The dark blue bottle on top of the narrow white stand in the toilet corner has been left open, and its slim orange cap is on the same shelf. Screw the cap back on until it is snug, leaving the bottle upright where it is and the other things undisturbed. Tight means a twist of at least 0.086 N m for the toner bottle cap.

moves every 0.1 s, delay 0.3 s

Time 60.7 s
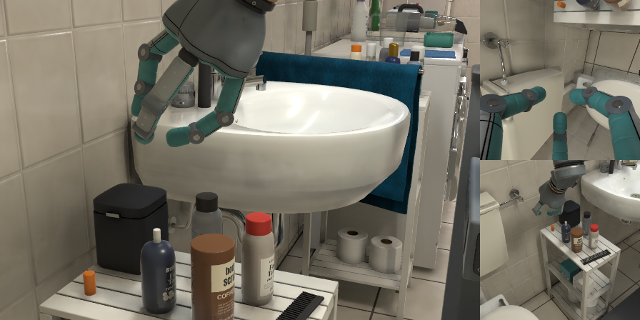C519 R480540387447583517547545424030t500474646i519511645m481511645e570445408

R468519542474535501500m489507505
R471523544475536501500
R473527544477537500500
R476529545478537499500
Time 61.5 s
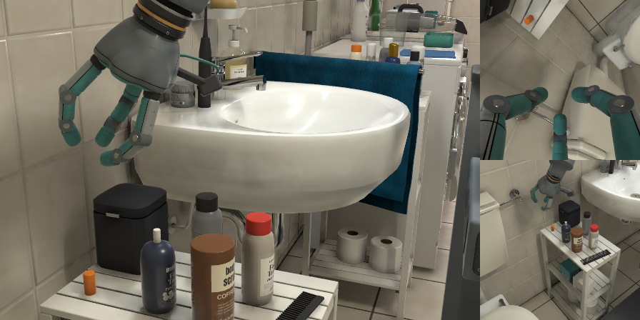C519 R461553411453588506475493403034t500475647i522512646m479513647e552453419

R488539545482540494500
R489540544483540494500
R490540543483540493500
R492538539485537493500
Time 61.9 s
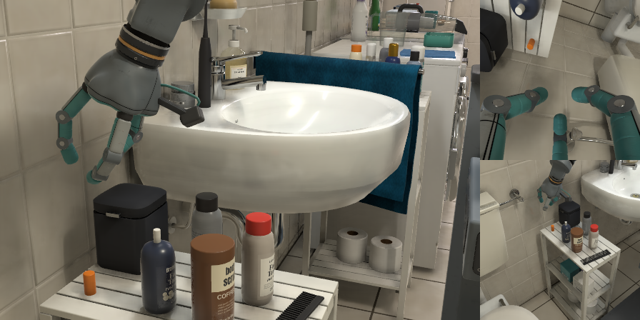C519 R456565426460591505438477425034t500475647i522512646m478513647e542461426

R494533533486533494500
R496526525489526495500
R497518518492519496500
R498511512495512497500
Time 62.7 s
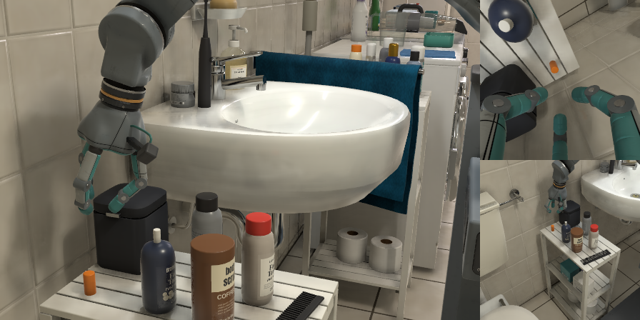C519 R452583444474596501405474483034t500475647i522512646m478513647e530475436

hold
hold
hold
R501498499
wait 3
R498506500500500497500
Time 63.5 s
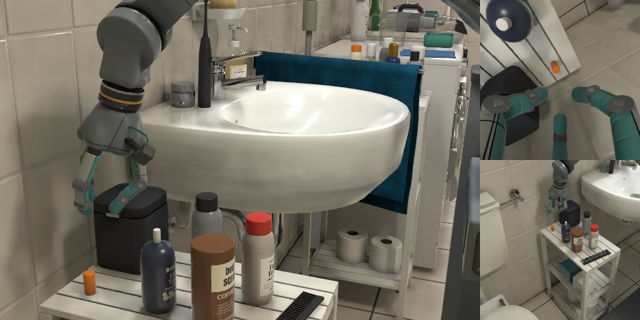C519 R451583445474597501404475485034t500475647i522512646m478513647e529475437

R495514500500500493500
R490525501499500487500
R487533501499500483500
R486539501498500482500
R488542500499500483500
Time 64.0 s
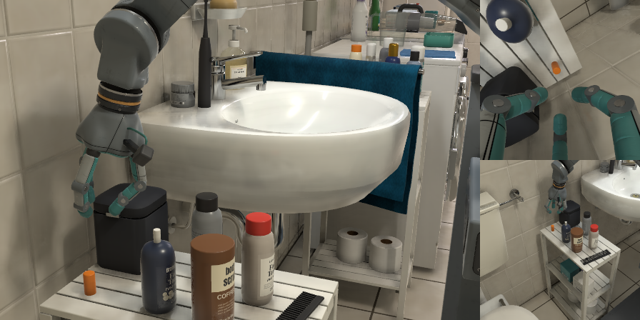C519 R451585445477597501404477485034t500475647i522512646m478513647e528477437

R492544499499500488500
R495545499
R498542500
R499537500
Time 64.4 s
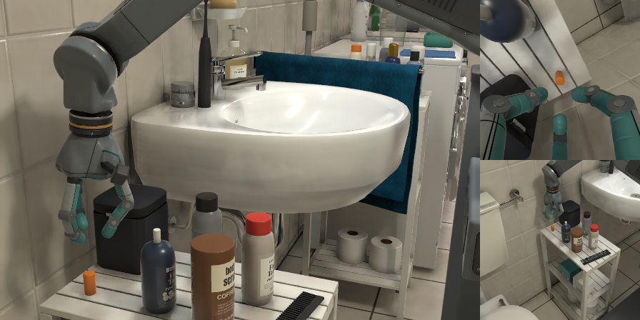C519 R447598445497600499401497485034t500474647i522512646m478513647e517500438

R500527500
R501519501
R501511501
hold
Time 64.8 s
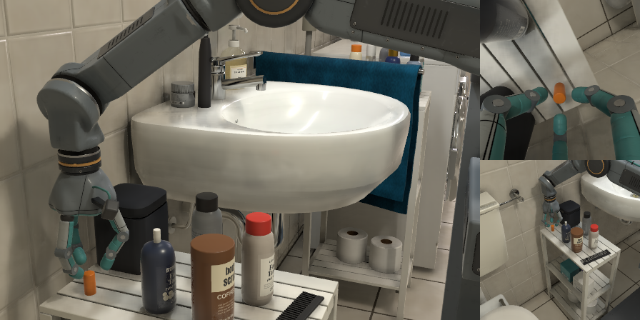C519 R446611445501600499401501485034t500474647i522512646m478513647e513511438

hold
hold
hold
Rt500506500i496498500m504497500
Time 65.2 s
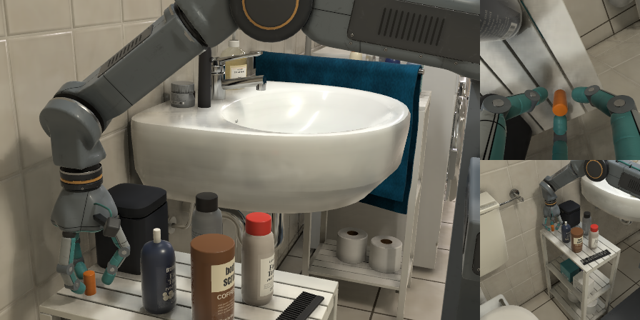C519 R446615445501600499401501485034t500474647i522512646m478513647e513513438

hold
Rt500506500m504497500
Rt500506500i496498500m505498500
Rt500506500m505498500
Rt500506500i496498501m505498500
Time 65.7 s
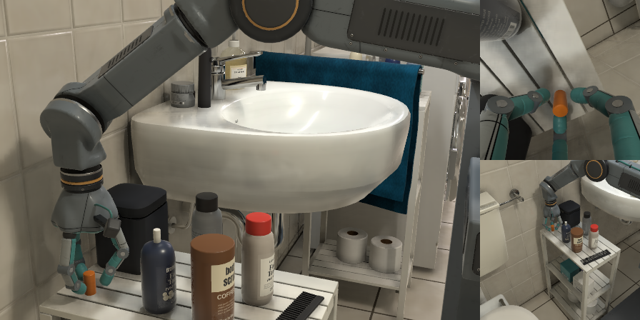C519 R446615445501600499401500486026t500480647i519511646m482510647e513513438

Rt500506500i496498501m505497500
Rt500504500i496498500m502498500
R500497499t500503498i497498498m503498498
R500490499t500507496i492495495m509494495
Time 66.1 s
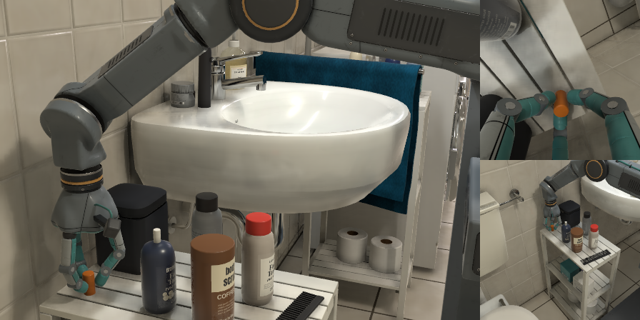C519 R446615445501600499401500485016t500486647i516509647m486509647e513513438

R499480500t500510494i487493493m514491492
R500462500t500508496i490495495m511493494
R501447500
R503436499500500499500
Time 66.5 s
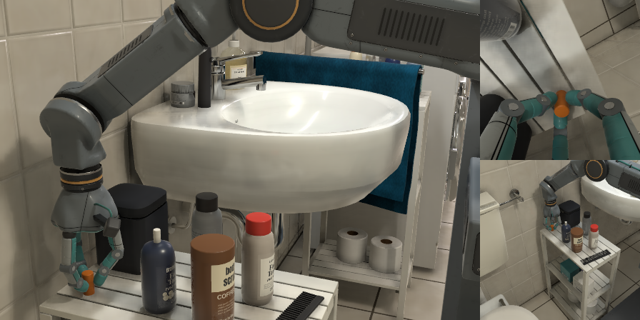C519 R446614445501600499401500486013t500488647i514508647m487508647e513512438

R504432498500497499500
R508433496500483499500
R513437494500466499500t500509495i489494494m513492492
R519449493500451499500t500510495i488493493m515491491
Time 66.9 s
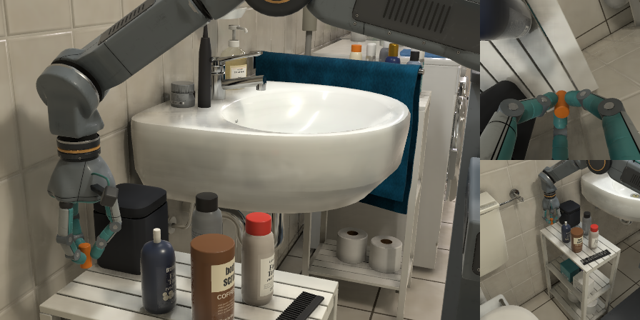C519 R446598445501600499401500485012t500488646i513508646m487508647e517500438

R523463492500442499500i487493493
R525477492500438500500
R527486491500436500500
R528492491500436499500
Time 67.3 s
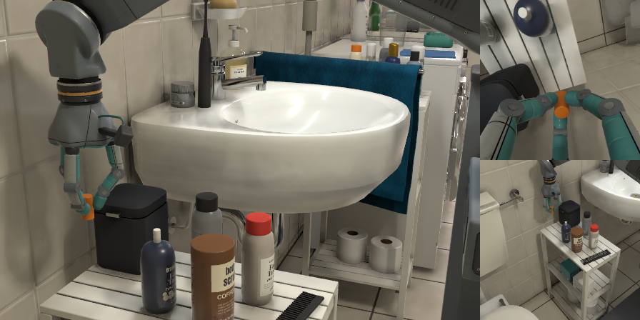C519 R450580444501600499412501452012t500489646i513507646m487508647e523486436

R529496491500436499500
R528498491500436499500
R528500491500435500500
R527501491500435500500
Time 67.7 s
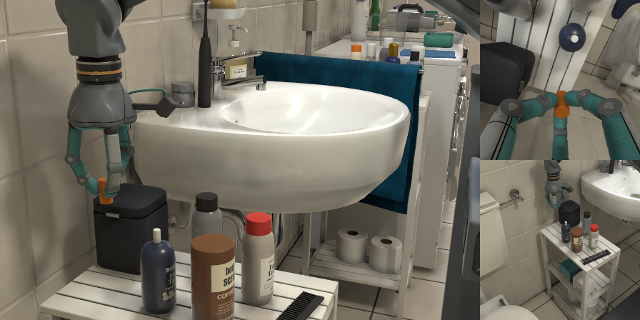C519 R458575442502600500462501407012t500489646i513507646m487508647e528477435

R526502491500436500500
R524504491500444500500
R522506492500453499500
R517508494500464499500
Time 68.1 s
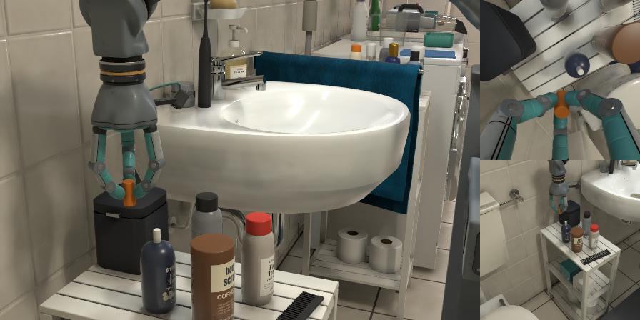C519 R466576439501600502531501405012t500489646i513507646m487508647e533471433

R513508496500474499500
R507506498500484500500
hold
hold
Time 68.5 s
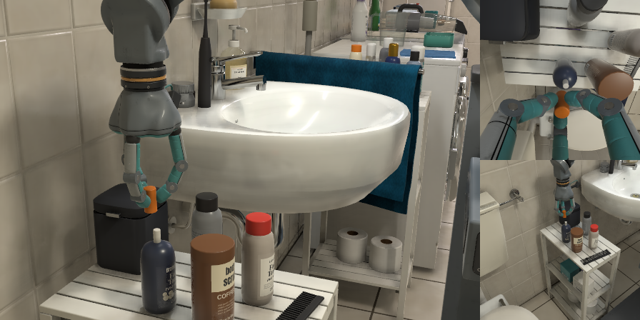C519 R472578437501600502573501431012t500489646i513507646m487508647e535469432

R501499499
R501499499
hold
hold
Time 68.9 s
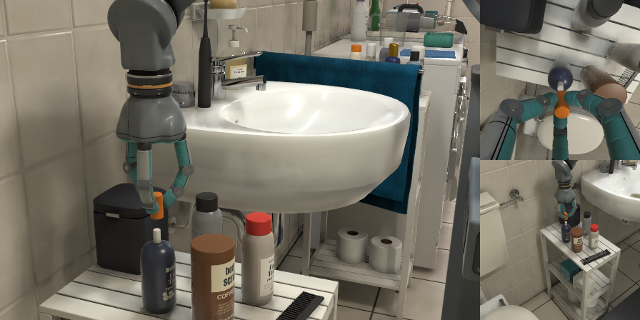C519 R474579437501600502579501439012t500489646i513507646m487508647e535469432

R500501500
R499504501i487495494
R499506501
R500507501
R500507500
R500507500
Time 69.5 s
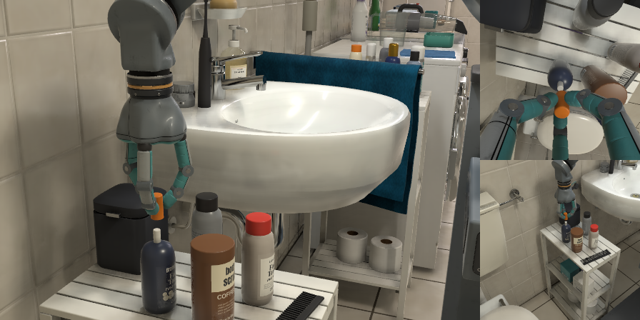C519 R474579437501600502579501439012t500489646i513507646m487508647e534469432

R500507500
R500507500
R501507500
R501508500
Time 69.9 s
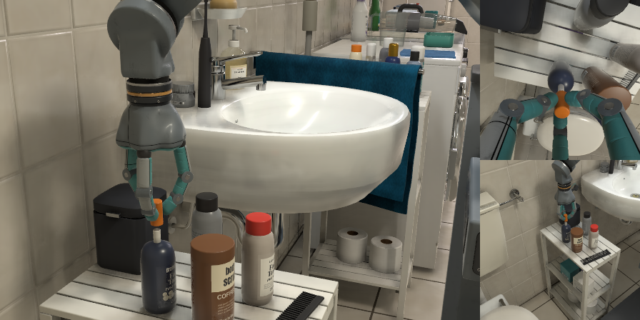C519 R473582437501600502579501439012t500489646i513508646m487508647e533471433

R501508500
R501507500
R501507500
R501507499
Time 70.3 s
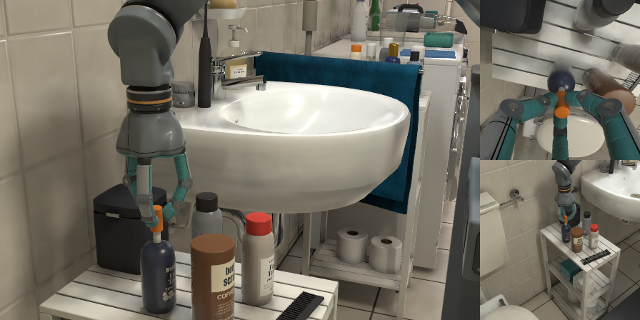C519 R473585437501600502579501439012t500489646i513508646m487508647e532472433

R500507499
R500507499
R500507500
R501508499
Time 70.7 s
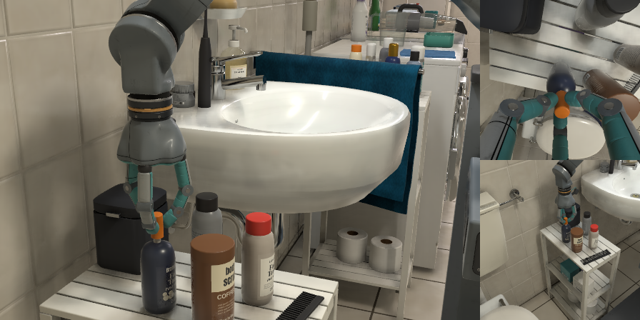C519 R473587437501600502579501439012t500489646i513508646m487508647e531473433

R500499500
R501499499
hold
hold
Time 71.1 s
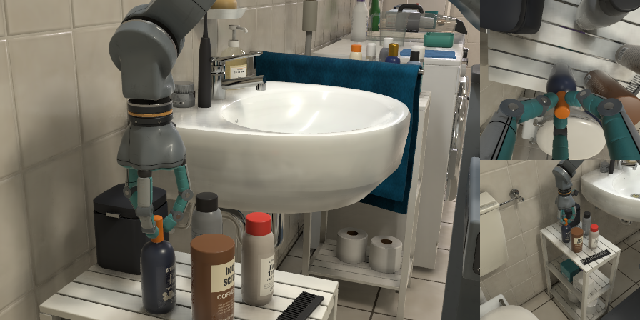C519 R473588437500600502579501439011t500489646i513508646m488508646e530474433

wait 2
Rt499510495i487494493m516490490
R501501500500508500500t499516491i480490487m523486484
R501503500500520500500t499518490i477488485m525485482
R501505500500538500500t499518489m525485481
R502505500500554500500t499518490i477490486
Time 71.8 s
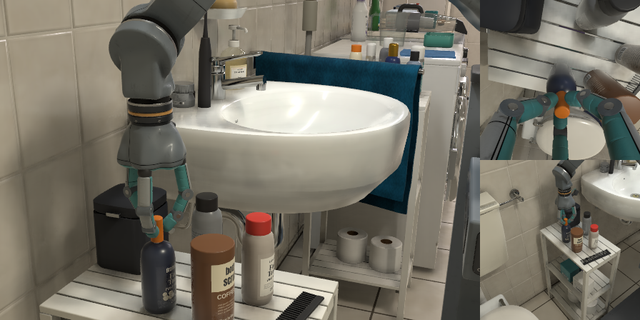C519 R473588437501600502579501439011t500489646i513507646m488508646e531473433

R502505500500565500500t499518490m524484482
R503505500500571500500
R503505500500573500500
R503506500500574500500
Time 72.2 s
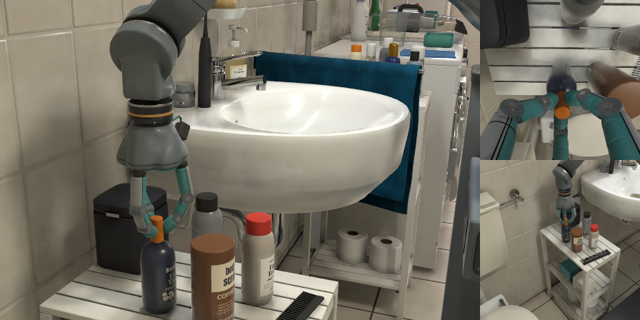C519 R474589437501600502549501413010t500489646i513506646m488508646e531473433

R503506499500575500500
R503506499500575500500
R503505499500575499500
R502505498500575499500
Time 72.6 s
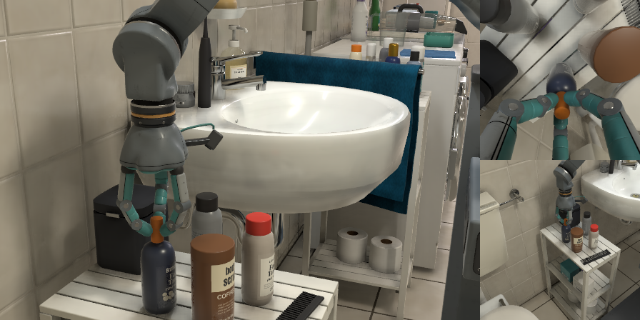C519 R474589437501600500474501403010t500489646i513507646m488508646e531473433

R502506498500575499500
R502506498500575500500
R502506498500574500500
R501506498500574500500
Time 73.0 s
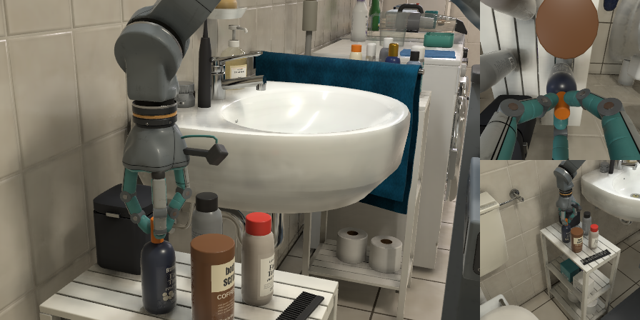C519 R474589436501600499413501452010t500489646i513507645m488508646e531473433

R501506497499575500500t499517490i476491486
R501506497499575500500
R500505498500575500500
R500506498500575500500t499517490i477491486
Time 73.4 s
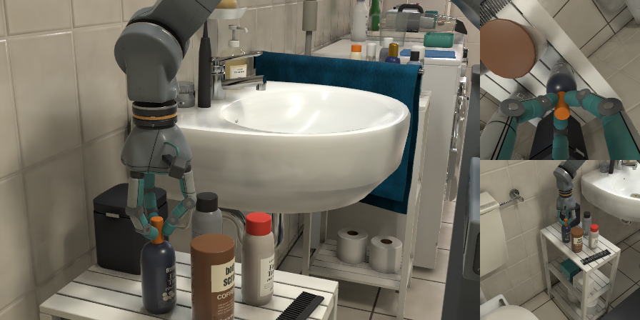C519 R474589436500600499404500528010t500489646i513507645m488508646e531473432

R500506498500574500500t499517490
R500506499500568500500t499517491m524483482
R500506499499559500500t499517491
R500506499499547500500t499517491
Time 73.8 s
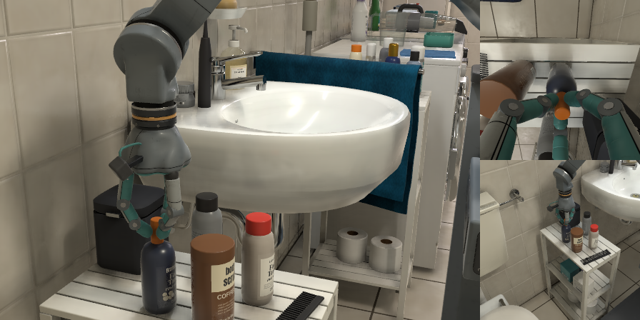C519 R473589436498600499454500589010t500490645i513507645m488508646e531473432

R500506499499538500500t499517490
R500506499500531499500t499517490i477492486
R501506499500528499500t499517490
R501506499500527499500t499517491
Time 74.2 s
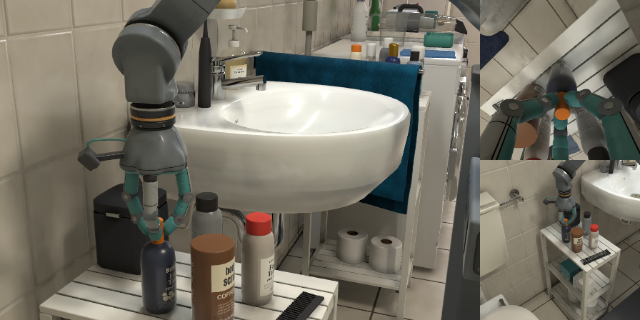C519 R473589436497600500508501600010t500490646i513507645m488508646e531473432

R501506500500527500500t499517491
R500506500500527500500t499516491
R500506500500526500500t499516491
R500506500500522500500t499516491i476493487
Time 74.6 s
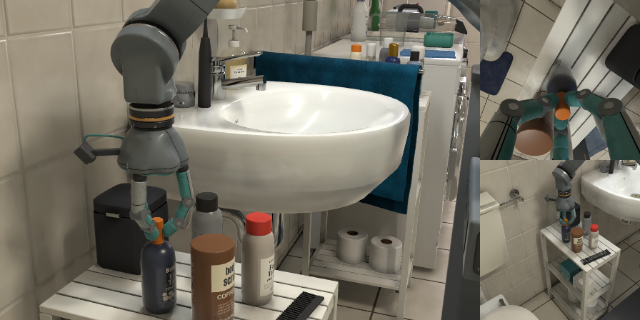C519 R473589436498600500543501590010t500490645i513507645m488509646e530474432

R500506500500517500500
R500507500500513500500t499516491i475495487m522480482
R501506500500510500500
R501506500500509499500
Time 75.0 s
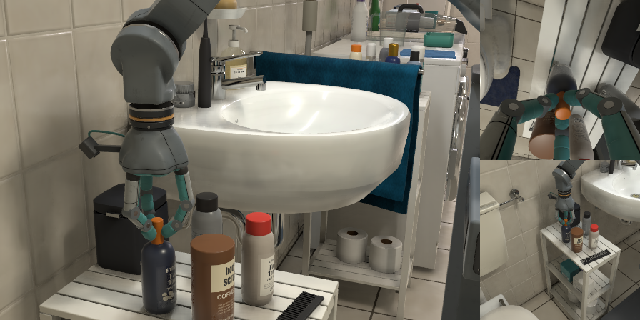C519 R473590436498600501565501576010t500490645i514505645m489510645e530474432

R500500500500498500500t499516491i474497487
hold
hold
hold
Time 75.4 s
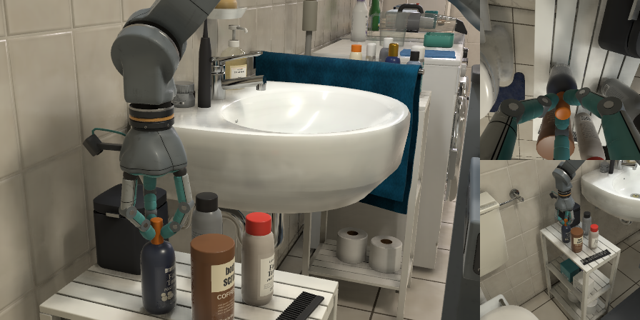C519 R473590436498600501572501569010t500490645i514505645m489509645e530474432

hold
hold
R500499500t499516491i479491487
Rt499516491m527486482
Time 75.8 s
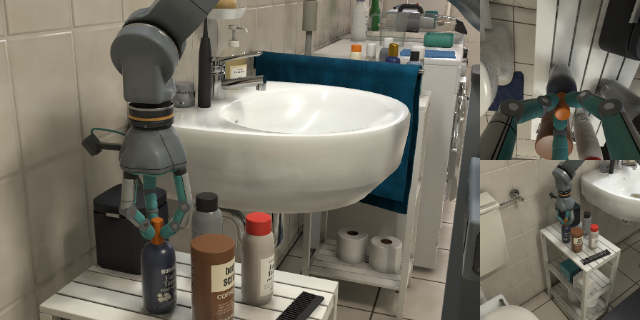C519 R473589436497600501569501572011t500490645i511509645m486507646e530474432

Rt498516491i483487488m529489482
Rt498515491i486482488m530494481
Rt498514492i489479489m531497483
Rt499510495i490488493m521496489
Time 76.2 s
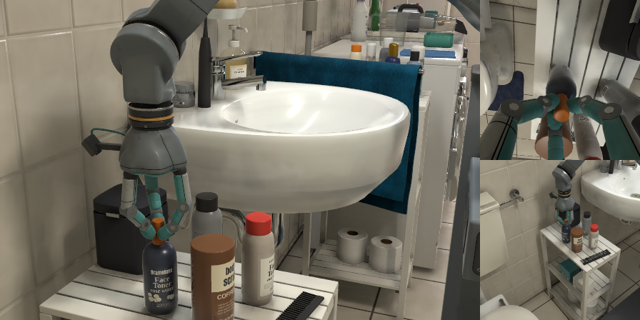C519 R473589436498600501569501572011t500491645i505515644m484499645e530474432

R501499499t500502499i498497499m505500498
R501500499t500499500i501501500m499501500
Rt500497500i503502500m497502500
Rt500492500i506502500m496504500
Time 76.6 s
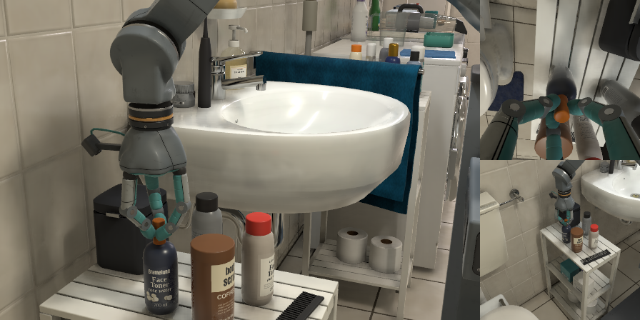C519 R473589436497600501569501572011t500491645i504515644m485498645e530474432

Rt500481501i516505501m488511501
Rt500485501i518499502m492513502
Ri512496501m496510501
Ri505495501m501506501
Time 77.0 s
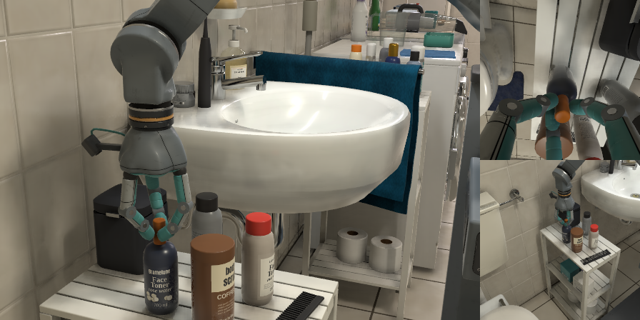C519 R473590436497600501569501572021t500485645i509518645m480501645e530474432

Rt500499500m501503500
R500497500i501499500
R500492499
R501485499
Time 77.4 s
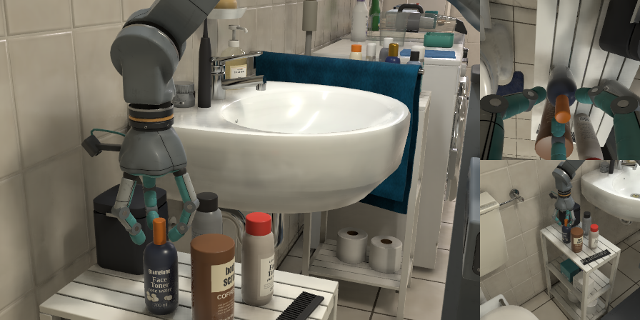C519 R473590436497600501569501572040t500472646i524515646m475513647e530474432

R502474499
R505465499500500502500
R513461500500500507500
R522460500501500513500
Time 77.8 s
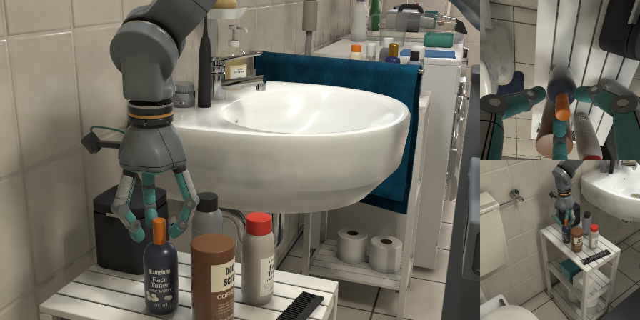C519 R473587436497600501569501572040t500472646i524515646m475514646e532472432

R532463499501500518500
R538466498501500522500
R541469498501500524500
R540471498501500523500
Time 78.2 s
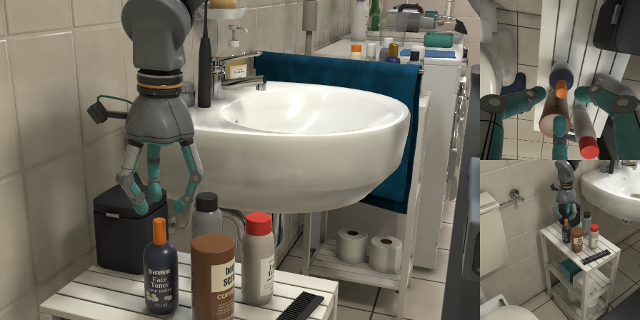C519 R476576436489599501569507572041t500472646i524515646m475514646e543460431

R535475498501500520500
R527481498501500515500
R517488499501500510500
hold
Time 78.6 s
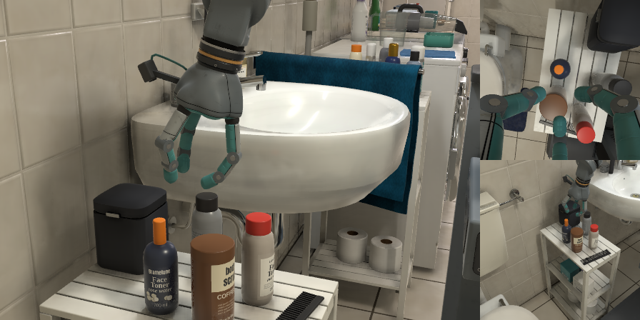C519 R488566435465594502565523573041t500472646i524515646m475514646e561447431

hold
hold
hold
hold
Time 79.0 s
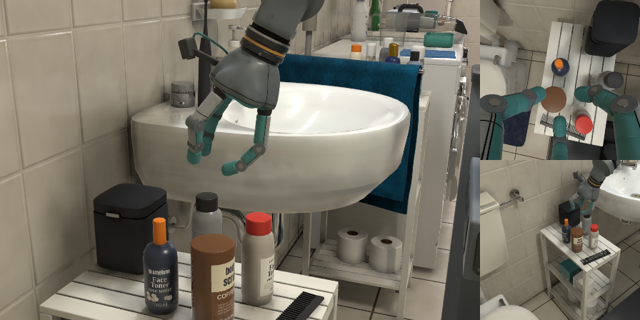C519 R493562435455589503562529573041t500472646i524515646m475514646e567444430

hold
hold
R500500499
hold
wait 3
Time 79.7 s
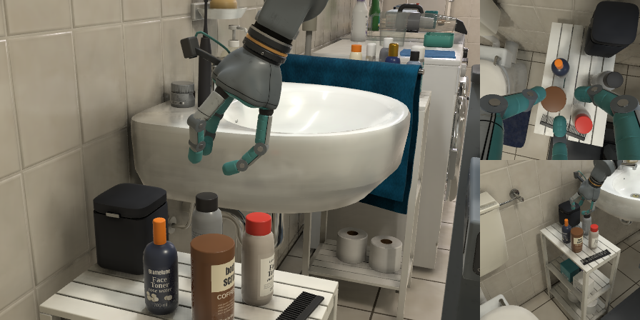C519 R493562435454589503562529573041t500472646i524515646m475514646e567444430

hold
hold
hold
hold
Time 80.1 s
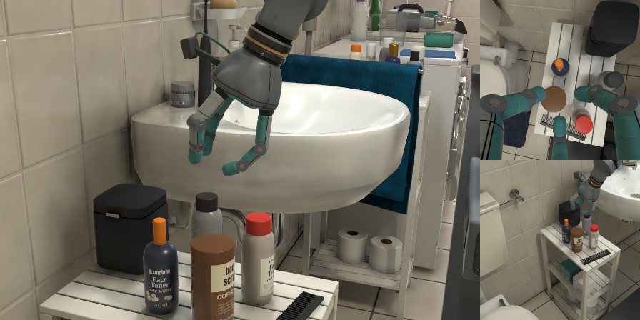C519 R493562435454589503562529573041t500472646i524515646m475514646e567444430

hold
hold
hold
hold
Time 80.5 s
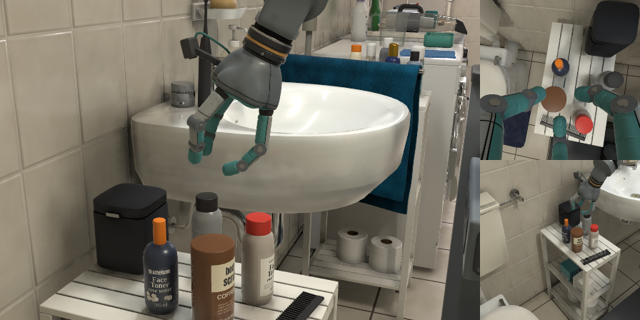C519 R493562435454589503562529573041t500472646i524515646m475514646e567444430

done
